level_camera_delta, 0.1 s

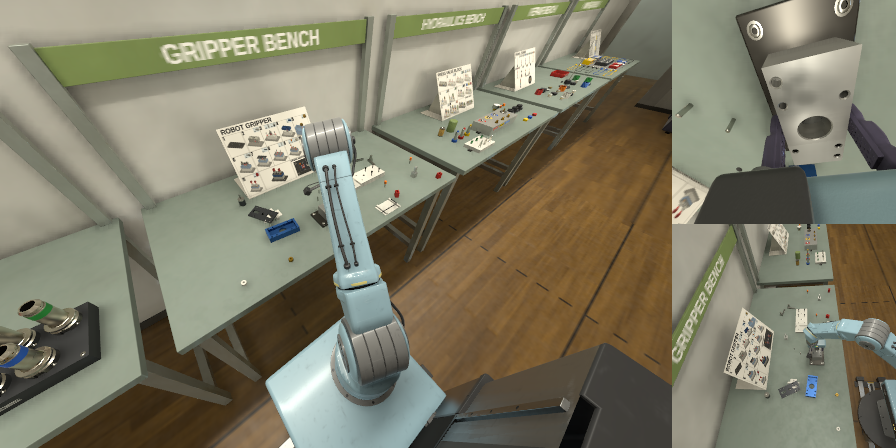R -26 619 709, 0 100 0, 61 0 -80, 56. Base. Camera 663, 0 73 68, 100 0 0

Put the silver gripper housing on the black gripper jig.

R500500499500500499514
